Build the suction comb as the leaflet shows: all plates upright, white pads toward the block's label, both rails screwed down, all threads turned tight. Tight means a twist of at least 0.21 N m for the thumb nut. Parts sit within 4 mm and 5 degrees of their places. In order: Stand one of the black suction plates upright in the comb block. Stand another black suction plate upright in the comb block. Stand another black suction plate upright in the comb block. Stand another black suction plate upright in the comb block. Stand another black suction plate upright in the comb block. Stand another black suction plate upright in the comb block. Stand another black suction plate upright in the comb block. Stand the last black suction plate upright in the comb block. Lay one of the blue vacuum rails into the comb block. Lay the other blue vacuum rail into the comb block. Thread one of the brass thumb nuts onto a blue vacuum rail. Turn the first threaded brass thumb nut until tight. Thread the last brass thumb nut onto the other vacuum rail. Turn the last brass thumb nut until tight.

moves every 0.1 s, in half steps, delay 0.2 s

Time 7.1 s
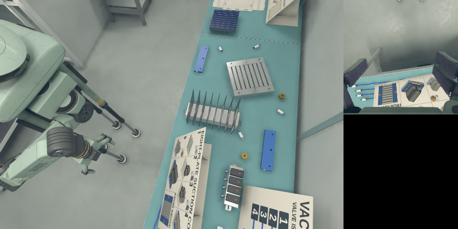C567 R406678281500600500545500589120e328660262

hold
E490501
E465503
E432506
E402509
E387510
E389510
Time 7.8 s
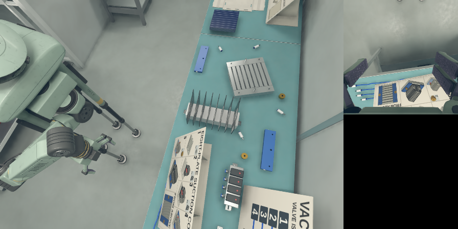C567 R406678281500600500545500589120e328660262

E410508
E444505
hold
hold
hold
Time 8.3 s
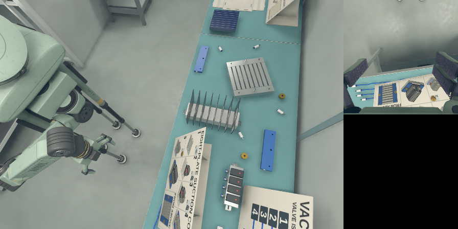C567 R406678281500600500545500589120e328660262

hold
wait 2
R505494502502498495460e495496504
R510488507505496491460e488490508
R515480508507496486460e483488510
R521474512510494480460
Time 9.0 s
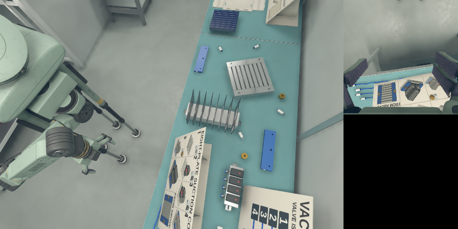C567 R406677281502600501544498590118e328660263

R524466513514492474460
R525460515516490468460e505542482
R519458513518490467460
R516456510521490468460
R509458509521492470460
